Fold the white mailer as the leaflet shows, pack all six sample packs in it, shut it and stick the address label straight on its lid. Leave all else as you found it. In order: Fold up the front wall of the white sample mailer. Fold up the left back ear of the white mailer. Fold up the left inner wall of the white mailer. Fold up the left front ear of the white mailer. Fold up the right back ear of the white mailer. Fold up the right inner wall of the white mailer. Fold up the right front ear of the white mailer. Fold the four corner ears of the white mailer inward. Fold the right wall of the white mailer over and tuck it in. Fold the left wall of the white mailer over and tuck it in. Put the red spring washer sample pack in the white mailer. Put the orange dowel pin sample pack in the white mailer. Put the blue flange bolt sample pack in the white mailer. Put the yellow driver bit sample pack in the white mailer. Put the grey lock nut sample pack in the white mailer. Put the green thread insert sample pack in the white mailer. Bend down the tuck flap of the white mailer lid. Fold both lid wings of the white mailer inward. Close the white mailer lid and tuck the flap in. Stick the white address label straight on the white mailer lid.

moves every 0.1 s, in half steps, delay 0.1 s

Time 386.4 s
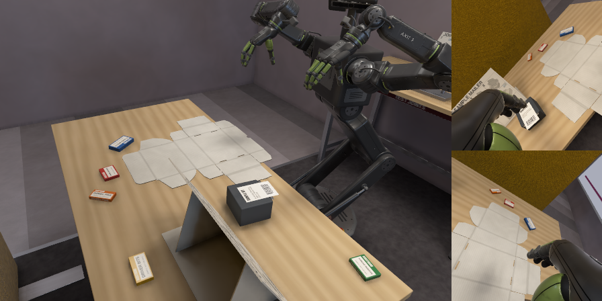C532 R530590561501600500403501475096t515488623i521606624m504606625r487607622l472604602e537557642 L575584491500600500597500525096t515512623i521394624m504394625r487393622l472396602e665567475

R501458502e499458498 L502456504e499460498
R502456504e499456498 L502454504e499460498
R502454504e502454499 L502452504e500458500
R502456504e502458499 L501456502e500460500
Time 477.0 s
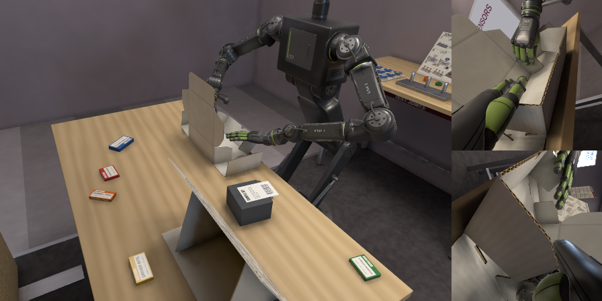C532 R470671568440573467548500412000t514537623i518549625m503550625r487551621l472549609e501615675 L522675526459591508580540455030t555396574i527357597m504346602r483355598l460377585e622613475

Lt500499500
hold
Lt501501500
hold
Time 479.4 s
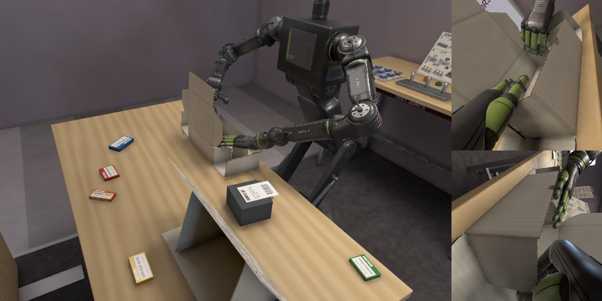C532 R470671568440573467548500412000t514537624i517549625m503550625r487550621l472549609e501615675 L510677520465593511583536457030t558397574i527357597m504346602r483357599l460378586e606607471

Lr502511510l503505506
Lr501507505l503504505
hold
Ll502507507
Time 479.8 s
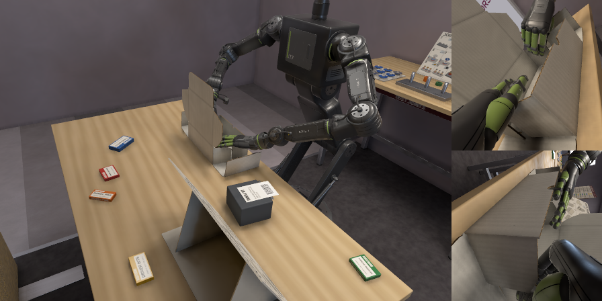C532 R470671568440573467548500412000t514537624i517549625m503550625r487550621l472549609e501615675 L509676519464593510582537456030t557396574i527357597m504346602r485369610l464381590e606607472

hold
Lt500500501
Ll500505504
hold
hold
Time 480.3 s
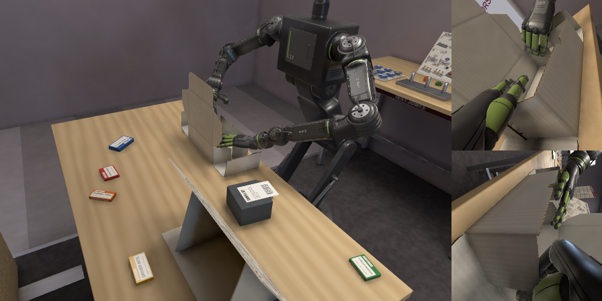C532 R470671568440573467548499412000t514537624i517549625m503550625r487550621l472549609e501615675 L509676520464593510582537456030t557397575i527357597m504346602r485369610l464384593e606607472

Rt507521492i502485493m502494497
Lt501501500
Ri501486494 L502512499
Ri498489495 L500518500t502501500
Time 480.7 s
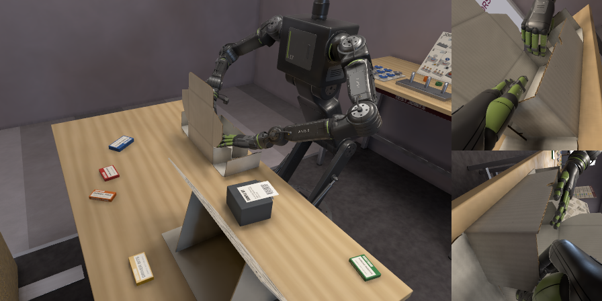C532 R470671568440573467548499412000t515537624i522549625m505550625r487550621l472549609e501615675 L509676520464593510582537456030t556396575i527357597m504346602r485369610l464384593e606607471

L503522501
R502510504502500499500i500487494 L503522501
L504524498
Ri498489495 L504524498
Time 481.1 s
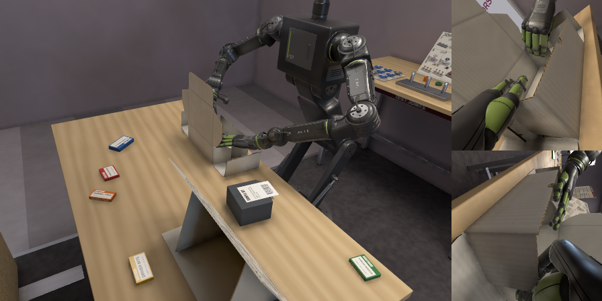C532 R470671568440573467548499412000t515537624i525549625m505550625r487550621l472549609e501615675 L508677520464592511582537456030t556396574i527357597m504346602r485369610l465384593e605607472

Ri494493496 L507524497
hold
Ri497489495
R503510501i498487494
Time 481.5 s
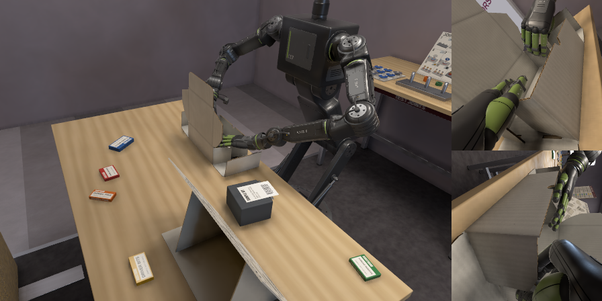C532 R470671568440573467548500412000t515538624i521550625m505550625r487551622l472549609e501615675 L508677520464593511582537456030t555396574i527357597m504346602r485369610l466384593e605607472

Rt505515495i499490496m500495498
R503504501t502505499i500497499m500498500r500499500 L506526495
R502500499500500500500t500499500i500502500m500501500r500501500l500501500 L505528496
Rt500497500i500504500m500503500r500504500l500504500 L505530496
R503498501t500496499i500506500m500505499r500506500l500505500
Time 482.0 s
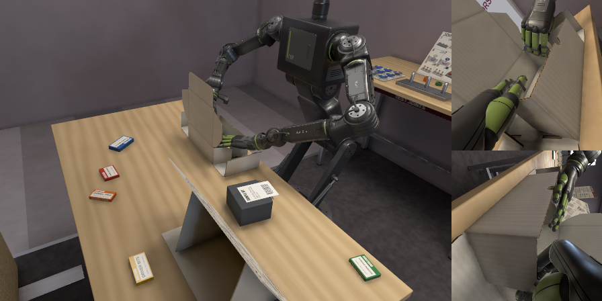C532 R470671568440572467548500412001t514535624i522551625m505551626r487551622l472550609e501615675 L507677520464593512582537457029t556396573i527357597m504346602r485369610l465386595e604607472

R514482507t501484500i500519500m500521500r500519500l499522501 L507528497
R524464513499500498500t501474500i499524500m500525500r500524500l500530500
R526454519497496488500t501466501i499531501m500534500r500536500l500537497 L505530498
R515468513499496487500t500469499i499536499m500536500r500535501l500530494
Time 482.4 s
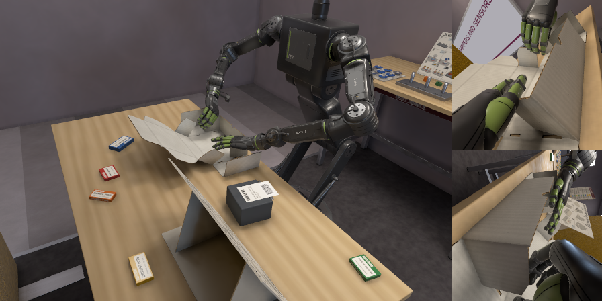C532 R474666570441573466548498412043t515515624i522573625m505574626r487574622l472576610e502612679 L507678520465593513583537457029t556395572i527357597m504346602r485369610l465387596e603607472

Rt500480499i500527499m499527500l500520493
R500500500499500498500t500489498r501513499l500511495
Ri500504499
Rr500503499
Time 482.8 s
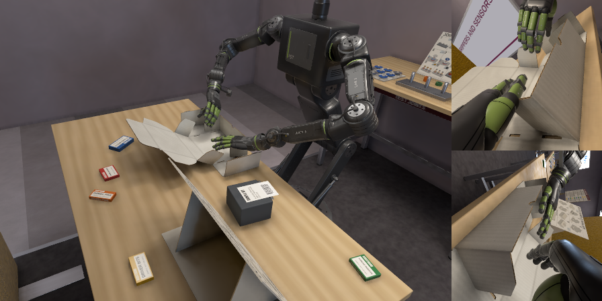C532 R475664571445576465549495413096t515489623i521605624m504606626r488605622l472603603e501610680 L507678520465593514582537458029t557396572i527357597m504346602r485369610l465387596e603607472

L505532498
hold
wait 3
R503488503499498494500
R507474510498496486500
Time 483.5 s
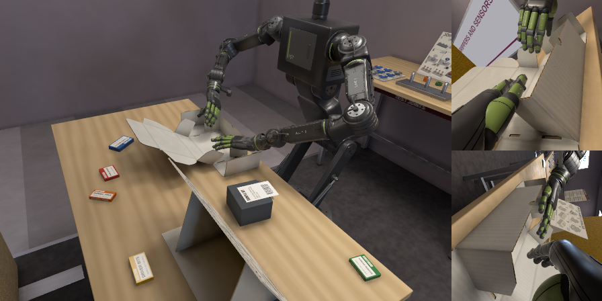C532 R475663571445576465549495413096t515488623i521605624m504606626r487607622l472604602e501609680 L507678520465593514582538458029t557396572i527357597m504346602r485369610l465387596e603607472

R509462516496494477500
R508454518495492469500e496462520
R503448521492490464500e507482521
R495444528493488459500e513498518
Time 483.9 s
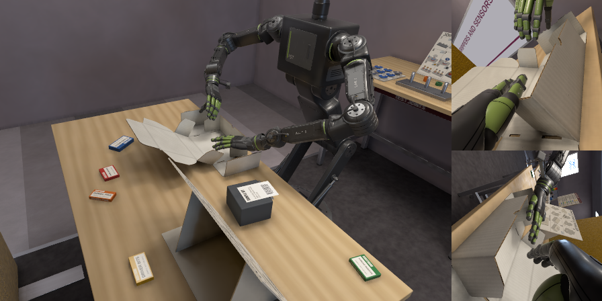C532 R477655574462583459551482416096t515488623i521606624m504606626r487607622l472604602e500601685 L507678520465593514582538458029t557396572i527357597m504346602r485369610l465387596e603607472

R484444533491486456500
R469448538490486454500
R458460543490486454500
R455478547490486454500
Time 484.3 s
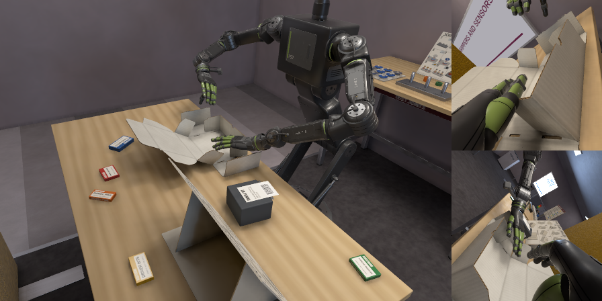C532 R474643582494587450550460423096t515488623i521606624m504606626r487607622l472604602e501602685 L507678520465593514582538458029t556396572i527357597m504346602r485369610l465387596e603607472

R455500547489486452500
R459526545490486454500
R470554536492490462500
R485584520495494478500
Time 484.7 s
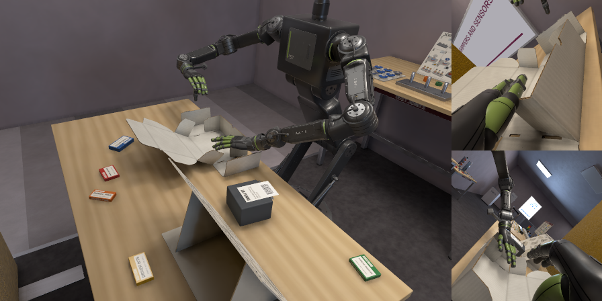C532 R467644592526578443540438433096t515488623i521606624m504606626r487607622l472604602e498609676 L507678520465593514582538458029t556396572i527357597m504346602r485369610l465387596e603607472

R496594506498498490500e499538454
R500578500
R501550497500500500500
hold
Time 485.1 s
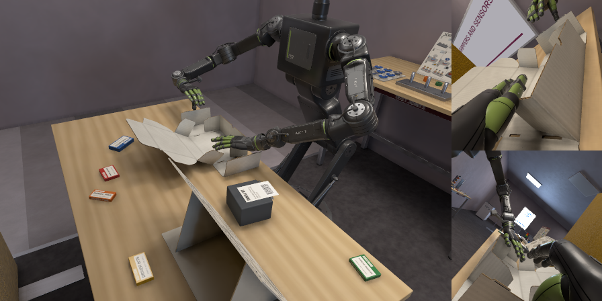C532 R466661593533574441536433435096t515488623i521606624m504606626r487607622l472604602e498616668 L507678520465593514582538458029t557396572i527357597m504346602r485369610l465387596e603607472

hold
R498500501
hold
hold
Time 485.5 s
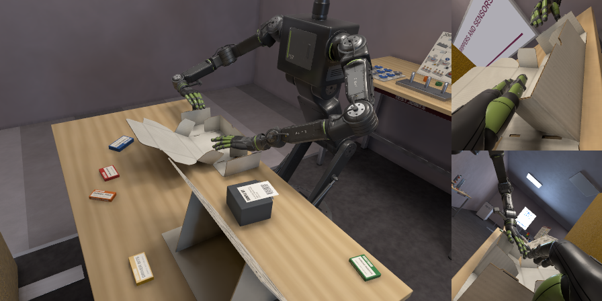C532 R467663593533574441536433435096t515488623i521606624m504606626r487607622l472604602e498617668 L507678520465593514582538458029t557396572i527357597m504346602r485369610l465387596e603607472

hold
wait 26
R503470497503500501500t500514501i500487501m500491499r500490500l501493504
R506442495505500502500t500517501i500484501m500488499r500488500l501492504
R507430497506500504500t500515501i500487501m500489500r500489500l500492504
